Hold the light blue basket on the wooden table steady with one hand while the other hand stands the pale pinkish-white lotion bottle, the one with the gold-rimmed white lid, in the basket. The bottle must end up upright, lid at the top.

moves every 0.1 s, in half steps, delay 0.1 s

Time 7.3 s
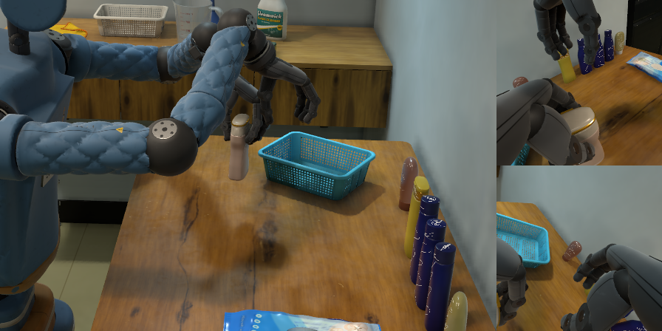C525 R524645634505600503592494540050t517514624i527580625m506580625r484581621e471630557 L503661650489591461404500527029t517478624i525433625m506432625r486434621e455652739

R529546553506464486500 L553498574501494499500t503475493
R529546553507466484500 L553496574501494499500
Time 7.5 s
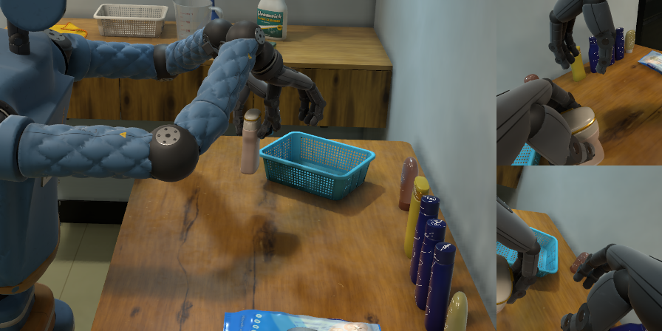C525 R528650640509599505585490552050t517514624i527580625m506580625r484581621e471634560 L509661658489591461403499525029t517478623i525433625m506432625r486434621e452652742

R529546553507466482500 L553498574500494500500
R530546552508468477500 L553498574500494500500
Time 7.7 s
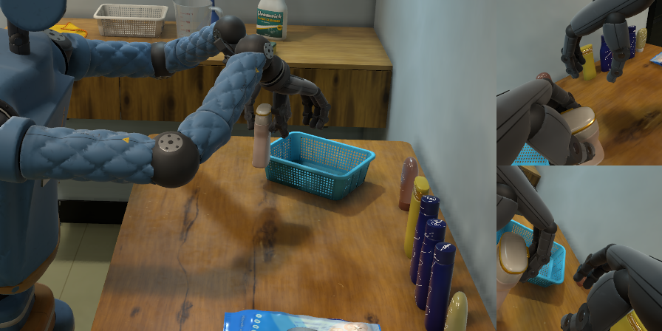C525 R531655647513599509577484562050t517514624i527580625m506580625r484580621e471638563 L516661667491592461403500523029t517478624i525433625m506432625r486434621e450652745

R532548551507470476500 L553498574501492499500
R533550549505472474500 L554498573501492499500
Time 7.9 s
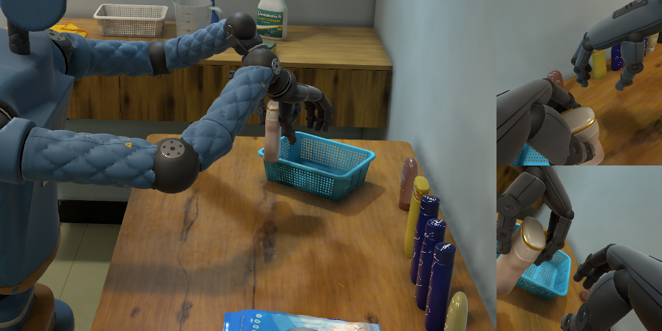C525 R535660653520597513567477571050t517514624i527580625m506580625r484580621e471642566 L522661675491591460402499521029t517478624i525433625m506432625r486434621e449651746

R532548548507474473500 L553498572500494500500
R532548542507476470500 L550496569500494500500
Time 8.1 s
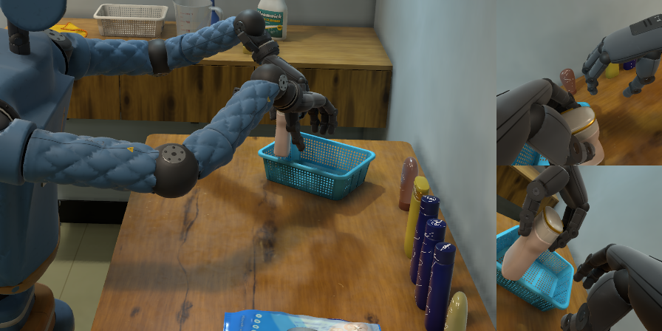C525 R538664657525595516559472576050t517514624i527580625m506580625r484580621e470646569 L527662681492591460402500518029t517478624i525433625m506432625r486434621e448651747

R530544535505480472500e493520533 L544496560501494499500
R520534525505486477500e499504524 L533498546
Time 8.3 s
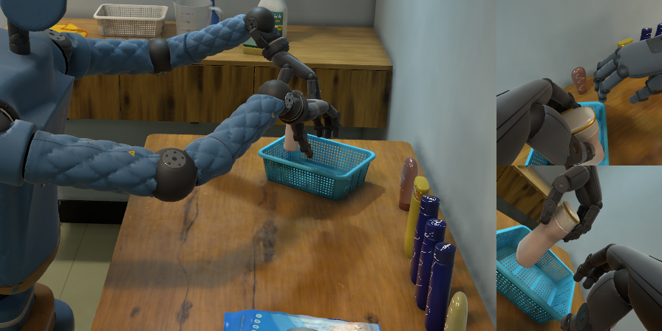C525 R544671664535591522545463581050t517514624i527580625m506580625r484580621e470650573 L534662691493591460401499516029t517478624i525433625m506432625r486434621e449650746

R514518514503492483500e497498517 L520498531501498499500
R504508507501496490500e497500514 L509494514
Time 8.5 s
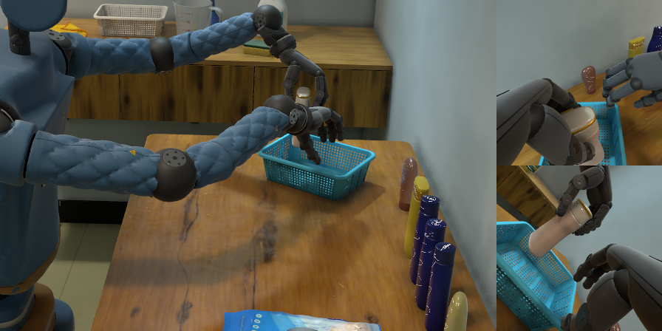C525 R547675667541587526537458583050t517514624i527580625m506580625r484580621e469650575 L538662697493591460401499515029t517478624i525433625m506432625r486434621e450649745

hold
R496498496
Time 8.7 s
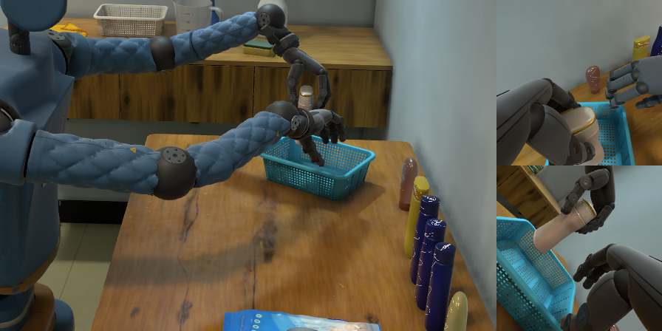C525 R548676668544585527534456583050t517514624i527580625m506580625r484580621e469650576 L540662699494591460401500514029t517478624i525433625m506432625r486434621e450648745

hold
hold
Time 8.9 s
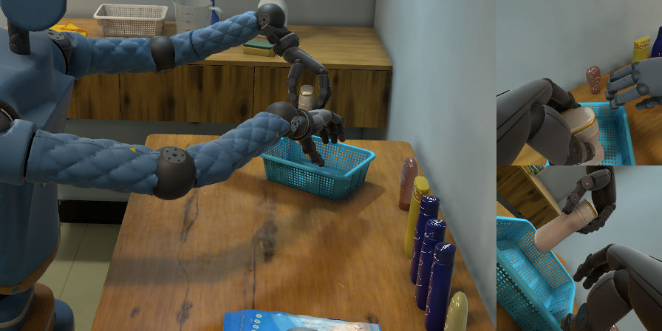C525 R548676668545585527534456583050t517514624i527580625m506580625r484580621e469650576 L540662699494592460401500514029t517478624i525433625m506432625r486434621e450648745

hold
R494496497
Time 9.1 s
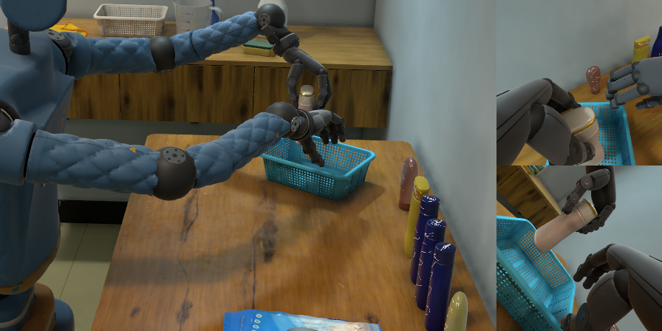C525 R548677668545585527534456583050t517514624i527580625m506580625r484580621e469650576 L540662699494592460401500514029t517478624i525433625m506432625r486434621e450648745

R491494497 L499496496
R491494497
